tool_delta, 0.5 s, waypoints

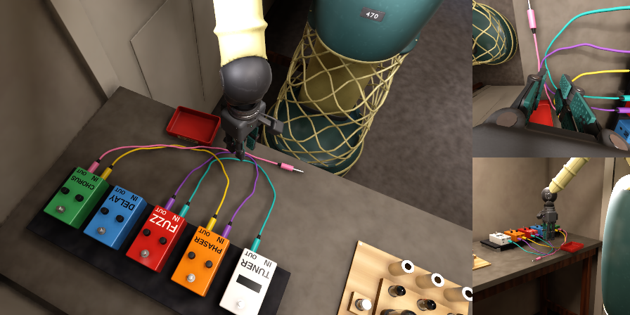R 19 615 348, -1 100 0, -68 -1 -74, 26. Camera 1575, 1 89 45, 100 -1 0

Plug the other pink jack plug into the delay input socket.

R590429548501500449500
